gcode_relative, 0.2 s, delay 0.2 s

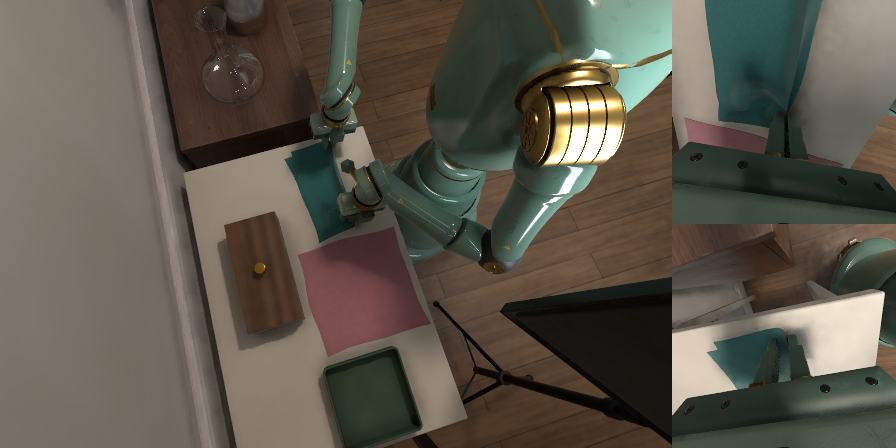R 386 24 839, 13 4 -99, -94 -32 -14, 13. L 315 233 842, 17 6 -98, -94 -30 -18, 3. Base. Camera 351 517 1738, 1 -28 -96, -100 -4 0

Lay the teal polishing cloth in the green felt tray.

T1 G91 G1 X-3.8 Y-2.1 Z3.5 A0.0 B0.0 C0.0 S30.3
T2 G91 G1 X-4.3 Y-1.2 Z3.8 A0.0 B0.0 C0.0 S29.8
